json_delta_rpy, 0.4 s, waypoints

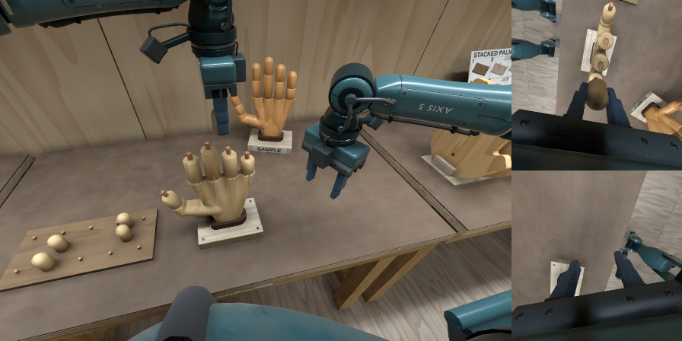R 399 -240 201, 0 0 -100, -91 -42 0, 56. L 479 -46 333, -1 1 -100, 100 -1 -1, 29. Base. Camera 110 -20 557, 70 -17 -69, -24 -97 0

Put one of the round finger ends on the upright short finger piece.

{"right": {"position": {"x": -0.1, "y": 0.0, "z": 0.0}}, "left": {"position": {"x": -1.2, "y": -47.2, "z": -29.1}, "rotation": {"roll": -0.2, "pitch": -0.3, "yaw": 0.0}, "grip": 0.01}, "base": {"forward": 0.1, "left": 0.2, "turn_left": 0.0}}
